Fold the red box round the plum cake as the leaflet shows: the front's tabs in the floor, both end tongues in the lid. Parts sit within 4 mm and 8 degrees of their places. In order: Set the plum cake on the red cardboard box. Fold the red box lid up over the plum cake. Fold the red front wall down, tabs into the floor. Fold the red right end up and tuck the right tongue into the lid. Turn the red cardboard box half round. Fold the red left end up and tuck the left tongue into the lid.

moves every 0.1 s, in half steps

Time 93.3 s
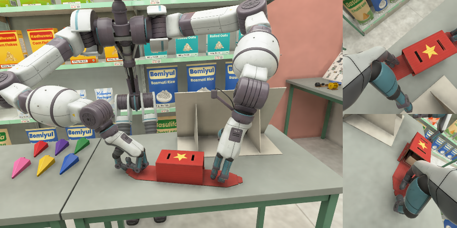C520 R455617415485599503597516479007t524535634i527572632m508554585e333541456 L535601408489579560527444578119t521514652i530370654m506370654e585486487

R511504496501500507500
R511504496501500507500 Lm500488498
R511504496501500507500
R511504496504500506500i499504502
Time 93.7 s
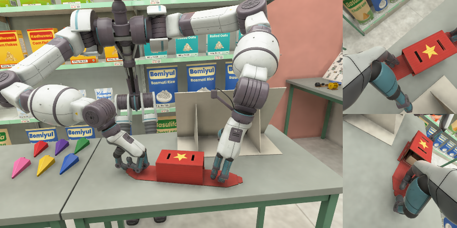C520 R455616415481598503596519479008t524535635i527572632m508554585e335541454 L535601408489579560527444578119t521514652i530370654m506369654e585486487

R513506497502500505500t500504497m500500501
hold
R511506496501498503500
hold
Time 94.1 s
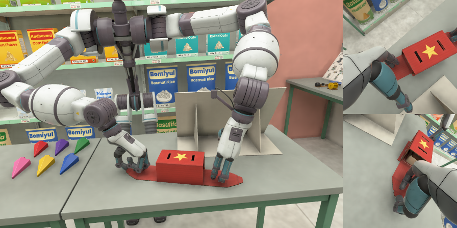C520 R456616415480598504596521480009t525534635i527573632m508554586e336540453 L535601408489579560527444579119t521514652i530370654m506369654e585486487

R508506497501500503500t499505497i499503502 Lm500489498
Rm500501499
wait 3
R511504496
hold
R511502496i499504502m500500501
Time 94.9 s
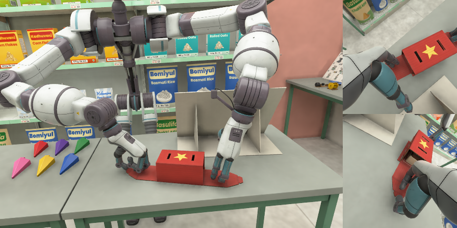C520 R456616415480598504596521479010t525534636i527573633m508555585e337540453 L535601408489579560527444578119t521514652i530370654m505369654e585486487

R513502497
hold
R513502497 Lm501489499
R512500495t500506497i500501501 L500516504
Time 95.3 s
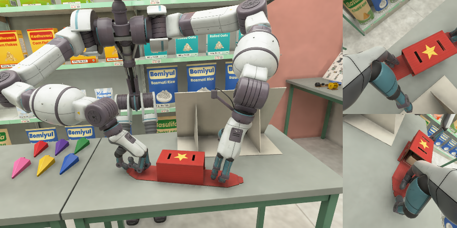C520 R456616415479598504596521479011t524533636i527574633m508555586e337540453 L535601408489579560527444579119t521514652i530370654m505369654e585486487

Rt500507496m500500498
Rm500500497
Lm502489499
Rm500500498
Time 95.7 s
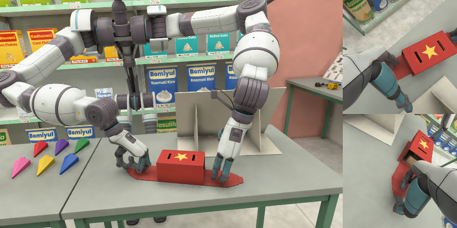C520 R457616415479598504595522480011t525533636i527574634m509555583e338540453 L535601408489579560526444579119t521514652i530370654m505370654e585486487

hold
Rt500508496m500500498
Lm502489499
Rm500500498
hold
R508500497
Rm500501499 Lm502489499
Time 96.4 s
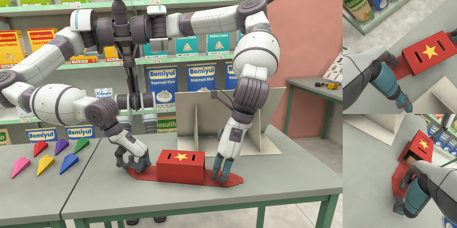C520 R456616415479598504595522480011t525533636i527574634m509555580e338540453 L535601408489579560526444579119t521514652i530370654m506370655e585486487

R506498496
R504496497
Rt500508496i500499500
R506496496t500508496
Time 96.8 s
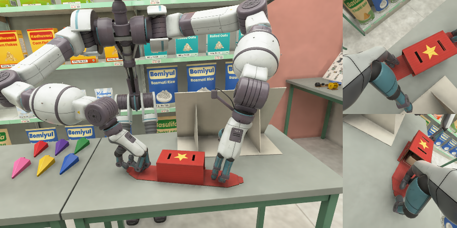C520 R456615415479598504595522480011t525534635i527575634m509556579e337540453 L535601408489579560526444579119t521514652i530370654m506370655e585486487

R508496497
R511496496t499506498i499503501m500498514 Lm502488498
Rt499507498m500496511
R501502498t499508497m500499510
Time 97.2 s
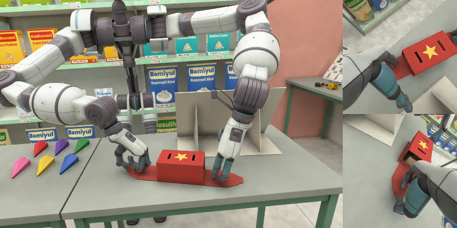C520 R456615415479598504595522480011t524534636i526576635m509553589e337540453 L535601408489579560526444579119t521514652i530370654m506370655e585486487

Rt499510496
Rt500510496
Rt500503499m500501501
Rt500498501 Lm501488498
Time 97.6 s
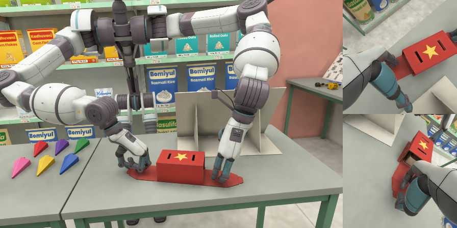C520 R456615415479598504595522480002t524543632i526577635m509554592e337540453 L536601408489579560526444579119t521514652i530370654m507370655e585486487

Rt500495501i500502500
R496500498499500497500 Lm500488498
R495498497499500493500t501496500i500502500
R495496497500500491500t500496500i499503500
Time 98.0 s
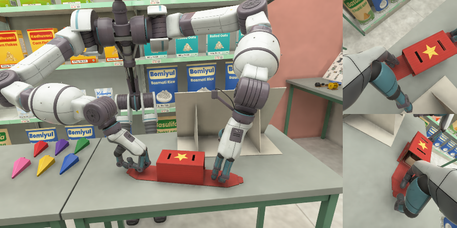C520 R456615415481598503596519480008t524538633i526579635m509554593e335540454 L535601408489579560527444579119t521514652i530370654m506370654e585486487

R496496498498500490500t500498500i499501500
R498498499497500487500t500496500i499504500
R500500500498500486500t500498500i500502500
R500500500498500486500t500496501i499504500 Lm500487498
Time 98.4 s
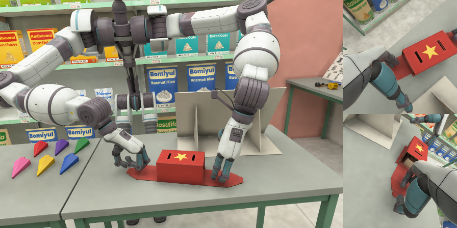C520 R456614415490599502597510479013t524534633i526582635m509554593e331542457 L535601408489579560527444579119t521514652i530370654m506370654e585486487

R498502499497500485500i500502500
R498504499497500483500t500497500i500503500
R498504499497500483500t500498500
R497504496497500485500t500498500
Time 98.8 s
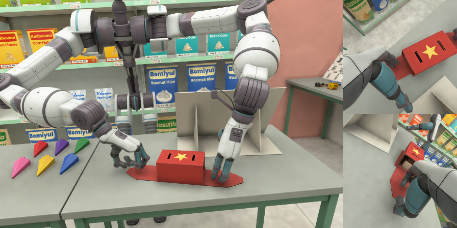C520 R456613415502600499598498479018t524531633i526585635m509554593e326544461 L535601408489579560527444579119t521514652i530370654m506370654e585486487

R498508499497500487500 Lm501487498
R498514499498500490500
R496516500498500490500
R498512499
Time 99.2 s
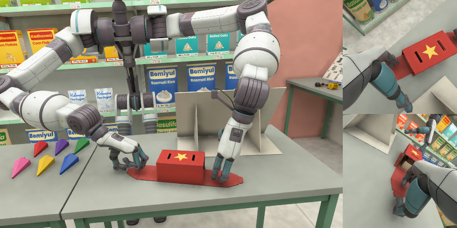C520 R455616415510599498597490479019t524530633i526586635m509554593e323547465 L535601408489579560527444579119t521514652i530370654m506370654e585486487

hold
hold
R501502498
hold
R499504497
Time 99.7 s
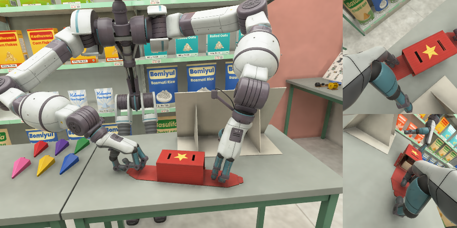C520 R455616415511599497597489479019t524530633i526586635m509554593e322547466 L535601408489579560527444579119t521514652i530370654m506370654e585486487

hold
R501506498
R501506498
R501506498
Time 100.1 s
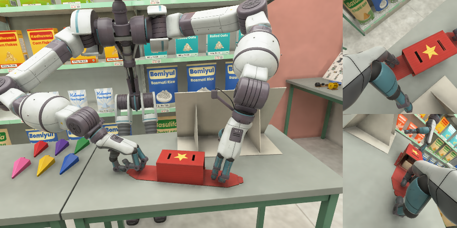C520 R455617415511599497597489479019t524530633i526586635m509554593e322548466 L535601408489579560527444579119t521514652i530370654m506370654e585486487

R501506498
R501506498 Lm500487498
R501508498
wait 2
Ri500501500
R504506497t501499501
R505506498
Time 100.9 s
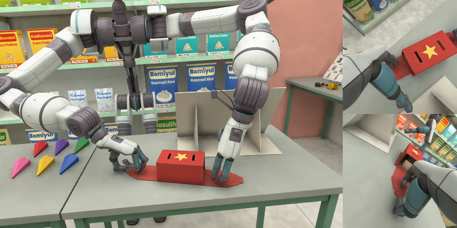C520 R456617415510599497597489479020t524530633i526587635m509554593e323548466 L535601408489579560527444579119t521514652i530370654m506370654e585486487

R506506496 Lm501487499
R506506496
R505504498t500499501
R505506498
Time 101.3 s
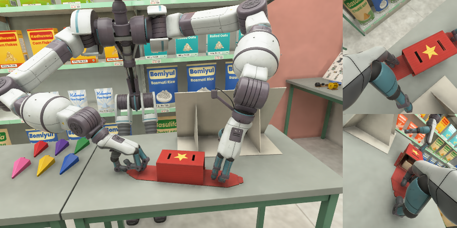C520 R457617415510599497597489480020t524530633i526587635m509554593e324548465 L535601408489579560527444579119t521514652i530370654m506370655e585486487

hold
R504506497 Lm501486498
R506506496
hold
R504504497 Lm501487497
